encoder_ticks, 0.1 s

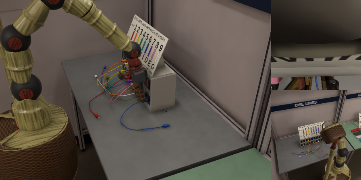R joints 5 2 35 101 3 33 -7, 561 -36 925, 16 1 -99, 0 -100 -1, 13. Torso joints 169. Base. Camera 82 -1185 1737, 31 80 -52, 93 -38 -3
2102,2068,2448,3194,2078,2422,1972,13,169,0,0,2048

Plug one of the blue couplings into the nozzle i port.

2102,2064,2450,3198,2080,2413,1969,24,169,0,0,2048
